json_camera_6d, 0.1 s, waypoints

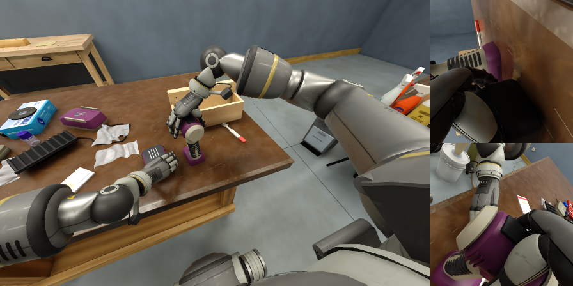R -80 -43 456, 0 67 75, -87 37 -33, 81, tips 13 -10 103, 18 89 104, 3 88 106, -11 89 102, -24 95 81. L -188 84 490, -39 -9 92, -87 36 -33, 81, tips 13 18 100, 18 -97 100, 3 -97 101, -11 -97 98, -24 -96 79. Camera 1328, 0 -67 -74
{"right": {"position": [-0.080, -0.043, 0.456], "rotation": [0.493, 0.648, -0.580, -0.870, 0.368, -0.329], "gripper": 0.081, "thumb": [0.013, -0.010, 0.103], "index": [0.018, 0.089, 0.104], "middle": [0.003, 0.088, 0.106], "ring": [-0.011, 0.089, 0.102], "little": [-0.024, 0.095, 0.081]}, "left": {"position": [-0.188, 0.084, 0.490], "rotation": [0.303, 0.927, 0.221, -0.870, 0.364, -0.332], "gripper": 0.081, "thumb": [0.013, 0.018, 0.100], "index": [0.018, -0.097, 0.100], "middle": [0.003, -0.097, 0.101], "ring": [-0.011, -0.097, 0.098], "little": [-0.024, -0.096, 0.079]}}

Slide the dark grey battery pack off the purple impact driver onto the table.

{"right": {"position": [-0.078, -0.085, 0.414], "rotation": [0.496, 0.646, -0.581, -0.869, 0.364, -0.336], "gripper": 0.081, "thumb": [0.012, -0.010, 0.103], "index": [0.018, 0.088, 0.105], "middle": [0.003, 0.088, 0.106], "ring": [-0.011, 0.090, 0.102], "little": [-0.024, 0.090, 0.084]}, "left": {"position": [-0.188, 0.054, 0.453], "rotation": [0.301, 0.928, 0.221, -0.874, 0.361, -0.326], "gripper": 0.080, "thumb": [0.012, 0.018, 0.099], "index": [0.018, -0.097, 0.099], "middle": [0.004, -0.097, 0.102], "ring": [-0.011, -0.097, 0.098], "little": [-0.024, -0.095, 0.081]}}
